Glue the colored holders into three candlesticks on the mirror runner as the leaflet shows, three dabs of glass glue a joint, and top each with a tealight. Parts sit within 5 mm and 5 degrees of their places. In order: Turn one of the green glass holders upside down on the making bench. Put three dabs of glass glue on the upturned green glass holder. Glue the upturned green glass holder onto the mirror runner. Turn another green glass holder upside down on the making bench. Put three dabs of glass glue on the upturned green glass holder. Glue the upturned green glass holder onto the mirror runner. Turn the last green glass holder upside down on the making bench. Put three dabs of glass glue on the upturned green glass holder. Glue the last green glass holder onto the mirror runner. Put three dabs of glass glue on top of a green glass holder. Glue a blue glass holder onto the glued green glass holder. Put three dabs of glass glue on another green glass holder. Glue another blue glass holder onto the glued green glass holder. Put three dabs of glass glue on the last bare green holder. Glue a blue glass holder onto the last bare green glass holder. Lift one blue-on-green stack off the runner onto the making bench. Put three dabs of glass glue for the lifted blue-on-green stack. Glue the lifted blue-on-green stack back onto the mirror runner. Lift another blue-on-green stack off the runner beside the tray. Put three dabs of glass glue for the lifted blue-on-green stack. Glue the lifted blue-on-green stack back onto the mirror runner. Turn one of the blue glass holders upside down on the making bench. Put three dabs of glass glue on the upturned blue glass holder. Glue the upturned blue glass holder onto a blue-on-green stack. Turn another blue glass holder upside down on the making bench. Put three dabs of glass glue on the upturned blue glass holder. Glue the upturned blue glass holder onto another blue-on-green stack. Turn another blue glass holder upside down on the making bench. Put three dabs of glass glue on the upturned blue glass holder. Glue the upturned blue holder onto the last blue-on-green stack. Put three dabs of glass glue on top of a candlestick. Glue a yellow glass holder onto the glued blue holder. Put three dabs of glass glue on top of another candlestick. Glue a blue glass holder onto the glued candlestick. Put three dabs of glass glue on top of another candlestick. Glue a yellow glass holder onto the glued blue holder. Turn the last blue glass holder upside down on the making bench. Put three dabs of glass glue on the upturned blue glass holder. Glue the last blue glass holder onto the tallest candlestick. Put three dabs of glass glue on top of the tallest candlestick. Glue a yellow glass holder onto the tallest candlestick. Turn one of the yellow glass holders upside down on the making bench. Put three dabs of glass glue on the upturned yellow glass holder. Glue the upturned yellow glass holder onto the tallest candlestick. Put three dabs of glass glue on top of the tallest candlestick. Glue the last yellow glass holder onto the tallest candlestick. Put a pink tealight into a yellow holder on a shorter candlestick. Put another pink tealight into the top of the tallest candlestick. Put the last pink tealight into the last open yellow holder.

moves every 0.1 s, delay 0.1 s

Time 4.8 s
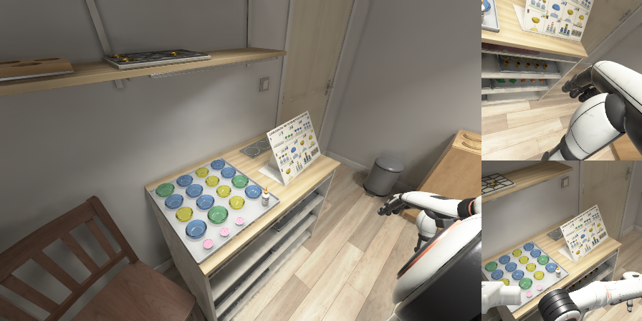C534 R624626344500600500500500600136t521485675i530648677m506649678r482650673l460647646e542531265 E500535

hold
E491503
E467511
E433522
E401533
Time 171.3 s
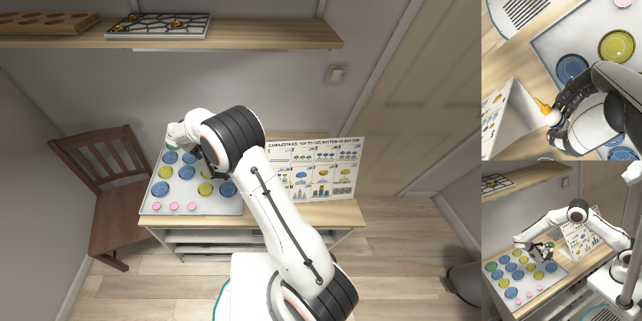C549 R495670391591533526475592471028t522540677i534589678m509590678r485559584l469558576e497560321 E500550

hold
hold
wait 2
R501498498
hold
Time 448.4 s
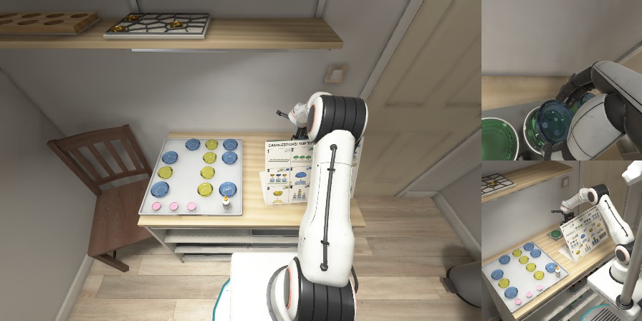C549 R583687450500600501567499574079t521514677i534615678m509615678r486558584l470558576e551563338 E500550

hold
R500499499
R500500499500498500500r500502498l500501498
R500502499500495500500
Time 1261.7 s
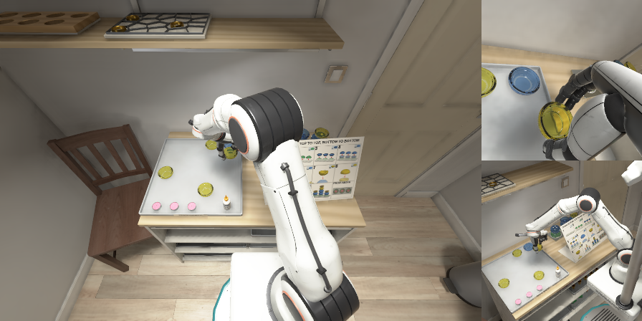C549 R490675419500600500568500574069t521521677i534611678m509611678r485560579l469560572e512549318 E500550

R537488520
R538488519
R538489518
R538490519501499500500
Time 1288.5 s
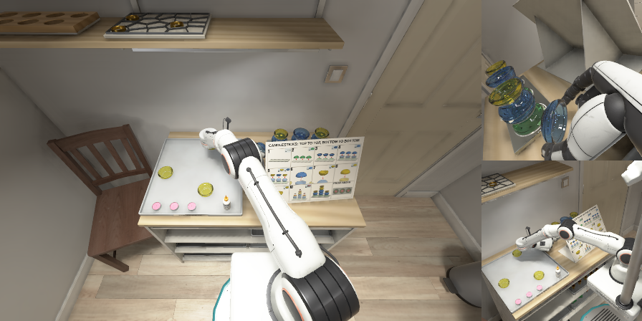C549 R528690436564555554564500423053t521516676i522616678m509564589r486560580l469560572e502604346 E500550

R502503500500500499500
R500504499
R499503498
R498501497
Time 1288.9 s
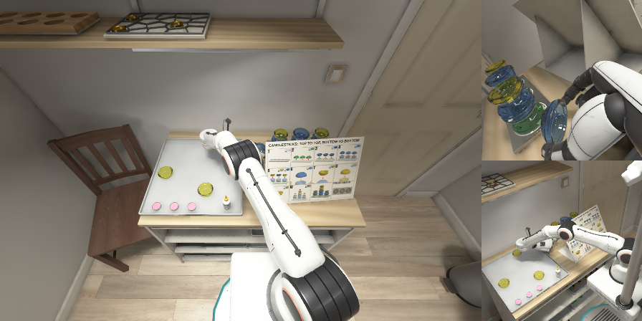C549 R528692436565554553564499423053t521516676i522616678m509564589r486560580l469560572e502606347 E500550

R497501496
R496501495
R496501495500500501500
R496500495
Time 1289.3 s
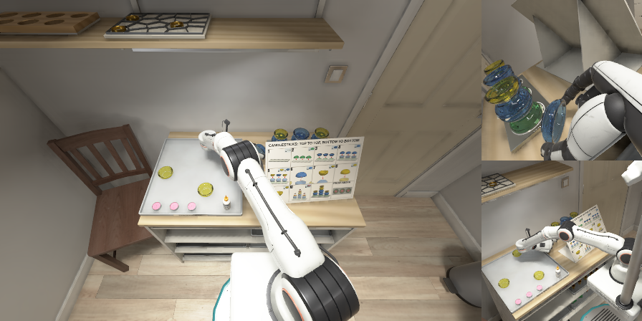C549 R527693435565554554564499423053t523516676i522616678m509564589r486560580l469560572e501606346 E500550

R496500496499500501500
R496500496499500502500
R497500496498500503500
R497499496498500503500
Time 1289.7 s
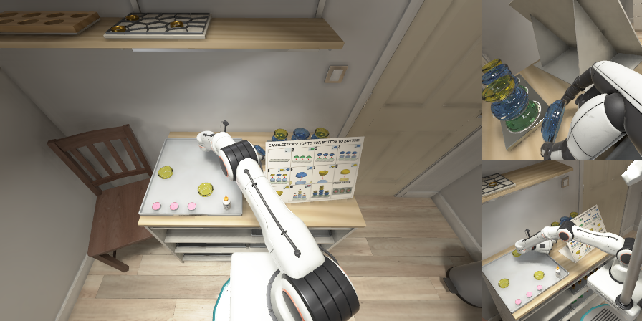C549 R524693433564556553564500423052t523516676i522616678m509564589r486560580l469560572e500605346 E500550

R498500496496500504500
R498500496495500506500
R499499497495500507500
R499500497495500507500
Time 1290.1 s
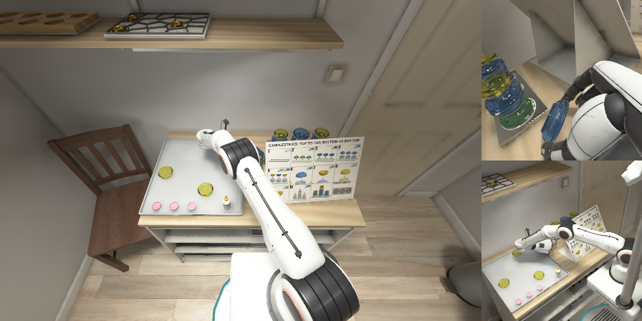C549 R523694432560562550564499423051t523517676i522615678m509564589r486560580l469560572e500602346 E500550

R498501497494500507500
R498501497494500507500
R499501497495500506500
R499501496496500506500
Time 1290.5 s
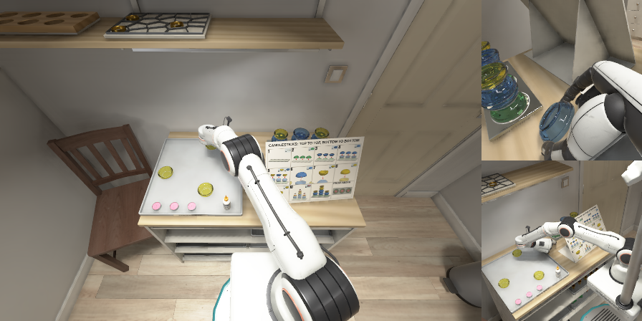C549 R521695431554572545564500423050t522518676i522614678m509564589r486560580l469560572e502599346 E500550

R499502497496500505500
R499502497495500505500t500513499i501486499
R499503497495500506500
R499502498496500506500
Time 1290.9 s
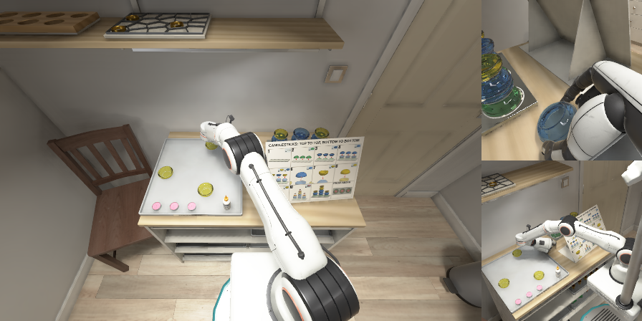C549 R520697429548578539564499423048t522519676i522613678m509564589r486560580l469560572e503598346 E500550

R499501498497500505500
R500501498498500503500
R500500498498500502500
R501499499499500501500
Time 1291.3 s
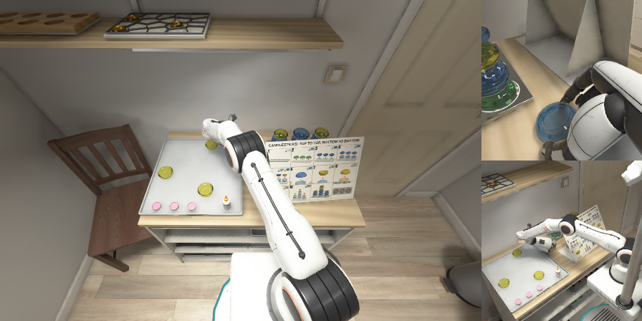C549 R519698428542583536564500423048t522518676i522612678m509564589r486560580l469560572e504597346 E500550

hold
hold
R501500499
R500501499
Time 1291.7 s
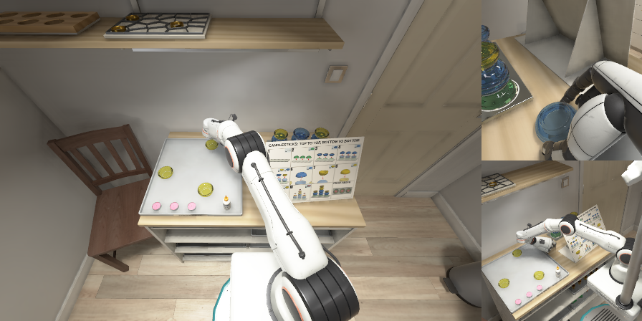C549 R519698428542584535564500423048t522518676i522613678m509564589r486560580l469560572e505597346 E500550

hold
hold
hold
Rt500507500i500493500
Rt501500500i500499500
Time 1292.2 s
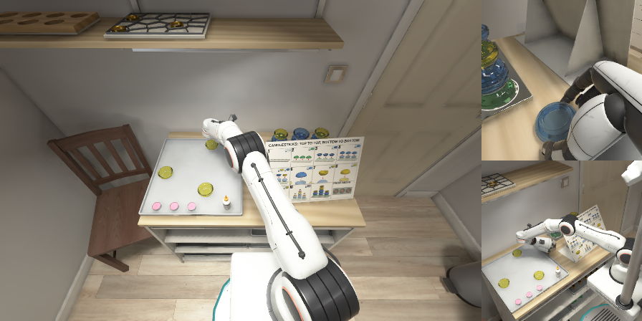C549 R519699428542584535564500423048t522518676i522613678m509564589r486560580l469560572e504597347 E500550

Rt500499500i500501500
Rt500498500i500501500
Rt500498500i501502500
Rt500497500i501502500
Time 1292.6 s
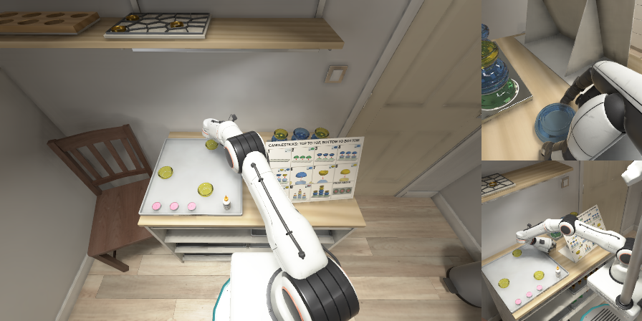C549 R519699428542584535564500423051t522517676i521615678m509564589r486560580l469560572e504597347 E500550

Rt500493500i500508500m500499506r500500504l501498504
Rt499491500i499511500m500499508r500498505l500498504
Ri499508500m500501510r500496506l501497508
Rm500500509r500498508l500499505
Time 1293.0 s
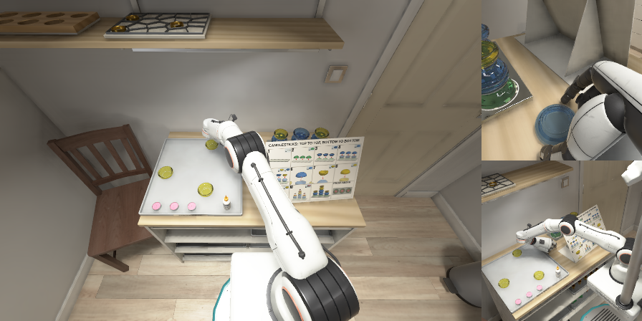C549 R519699428542584535564500423062t522510677i522623678m509563594r486560583l469558575e504597347 E500550

Rt500499500m500499507l500500504
Rm500499505r500501505l500500502
Rr500500503l501500502
Rl501500502
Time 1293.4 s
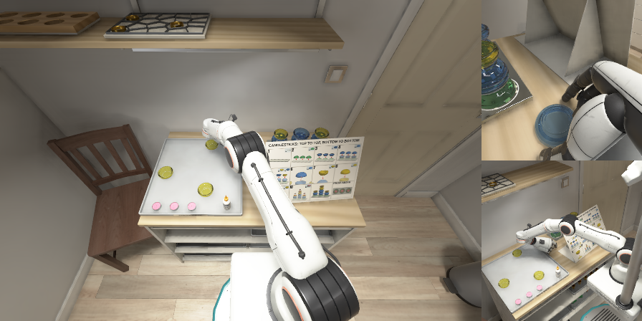C549 R519699428542584535564500423066t521506676i521626678m509562604r486558591l469557581e504597347 E500550

Rm500500501l501500502
Rr500500501l500499502
hold
Rl500499501
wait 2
R501497499
R501493499
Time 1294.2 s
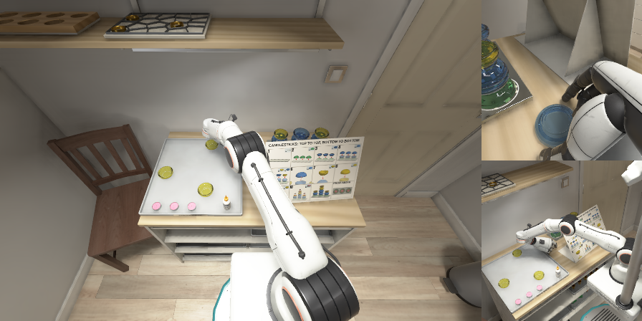C549 R519699428542584535564500423066t521506676i521626678m509562605r486557594l470555585e504597347 E500550

R501487499500499501500
R501483499499498502500
R502480498498498502500
R501479498497498501500
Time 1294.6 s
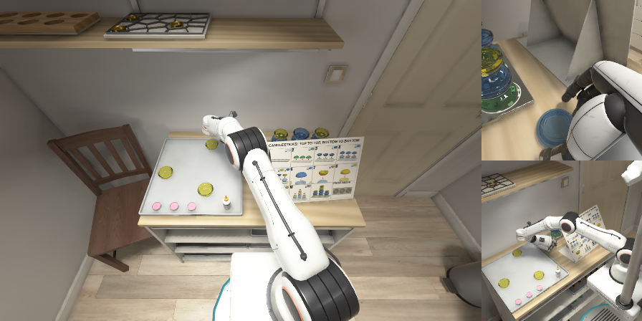C549 R519693428540585535566500425066t521506676i521626678m509562605r486557594l470555585e505593346 E500550

R500480498496496500500
R498483497495493500500
R496487496493491498500
R494489496491489497500
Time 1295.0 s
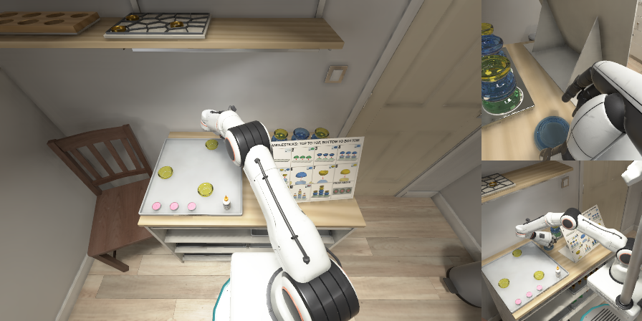C549 R518686427536587532572496431066t521506676i521626678m509562605r486557594l470555585e506586344 E500550

R492493495490488497500
R491493495490487496500
R491493494490486496500
R492494494489487496500
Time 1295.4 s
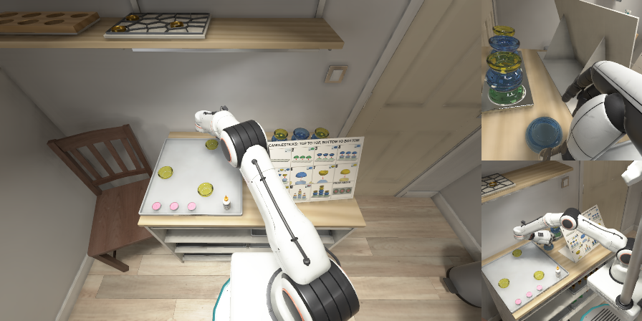C549 R514683425535590525583482448066t521506676i521626678m509562605r486557594l470555585e503584341 E500550

R491493494489487496500
R491493494489488496500
R490493493489488496500
R490493492489488497500
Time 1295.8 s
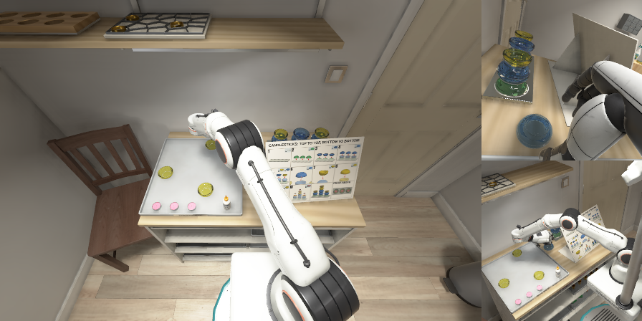C549 R510680422536592516590470469066t521506676i521626678m509562605r486557594l470555585e500582339 E500550

R491493492489488497500
R491494492488488497500
R490494491488488496500
R489494491489489497500
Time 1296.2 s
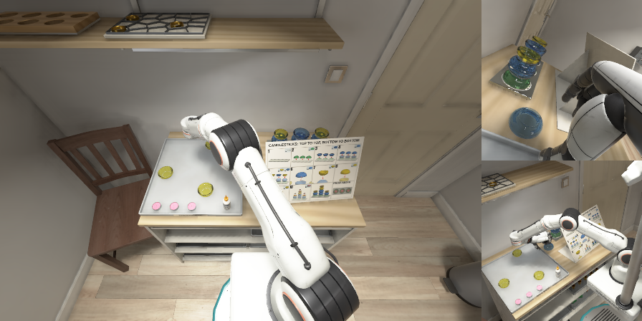C549 R505678419538592506592462493066t521506676i521626678m509562605r486557594l470555585e498579336 E500550

R489494490488489497500
R491494489487489497500
R490494488487489497500
R489494488487489497500
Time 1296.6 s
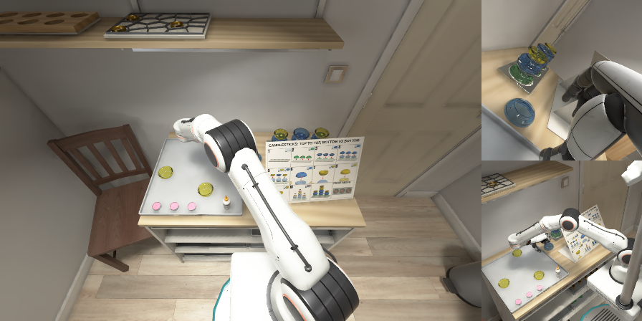C549 R500675414542591496590459517066t521506676i521626678m509562605r486557594l470555585e495577334 E500550

R489495488488489498500
R489495488487489498500
R489495487487490498500
R489495487487490498500
